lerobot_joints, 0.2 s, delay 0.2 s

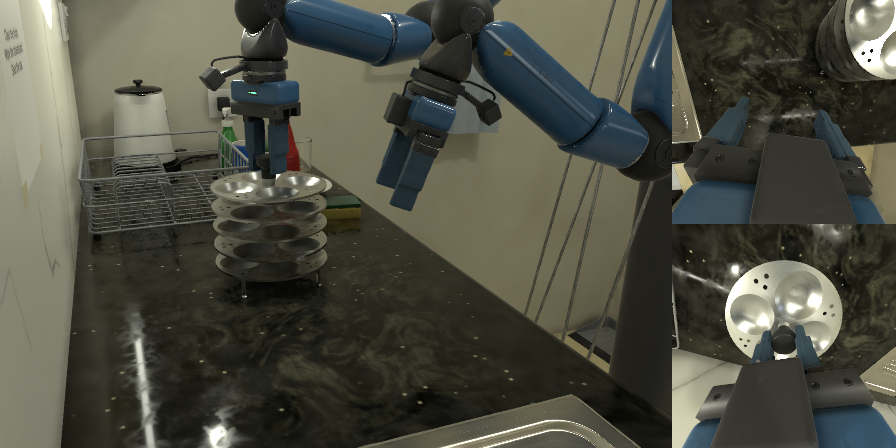R joints -21 48 55 0 -104 161, 653 3 188, 0 0 -100, -64 77 0, 32. L joints -6 7 121 1 -108 -2, 508 170 185, 34 -5 -94, -14 -99 0, 94. Torso joints 802. Base. Camera 772 909 403, -23 -92 -32, -97 24 0
{"right_j1.pos": -21.0, "right_j2.pos": 48.4, "right_j3.pos": 55.1, "right_j4.pos": -0.1, "right_j5.pos": -103.5, "right_j6.pos": 161.2, "right_grip.pos": 34, "left_j1.pos": -5.7, "left_j2.pos": 6.8, "left_j3.pos": 120.8, "left_j4.pos": 0.9, "left_j5.pos": -107.6, "left_j6.pos": -2.0, "left_grip.pos": 100, "t1.pos": 802.0, "forward.pos": 0.0, "left.pos": 0.0, "turn_left.pos": 0.0}

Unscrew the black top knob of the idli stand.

{"right_j1.pos": -20.9, "right_j2.pos": 48.2, "right_j3.pos": 55.3, "right_j4.pos": 0.0, "right_j5.pos": -103.4, "right_j6.pos": 117.1, "right_grip.pos": 28, "left_j1.pos": -5.7, "left_j2.pos": 6.8, "left_j3.pos": 120.8, "left_j4.pos": 0.9, "left_j5.pos": -107.6, "left_j6.pos": -2.0, "left_grip.pos": 100, "t1.pos": 801.8, "forward.pos": 0.0, "left.pos": 0.0, "turn_left.pos": 0.0}
